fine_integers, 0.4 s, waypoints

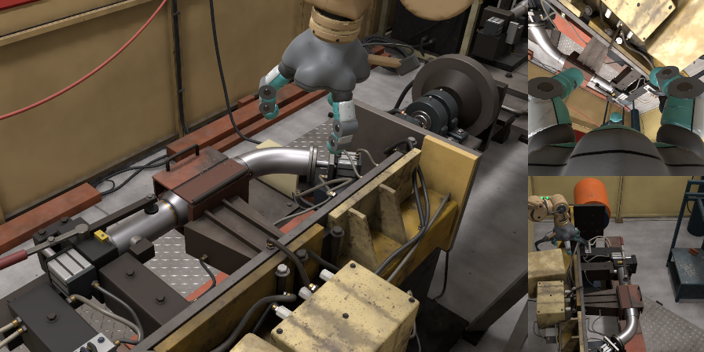R 510 124 1310, 14 -2 -99, -13 99 -4, 94, tips 0 -56 119, 50 29 120, -50 29 120. Camera 131 655 1692, 53 -60 -60, -74 -68 3
50986,12367,131009,-1968,30001,-461,9389,0,-5637,11938,5016,2896,11962,-5002,2888,11963

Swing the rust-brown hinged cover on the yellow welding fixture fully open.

61060,10298,129729,-3385,28671,-943,5952,0,-3773,11936,3454,1971,11960,-3440,1963,11962
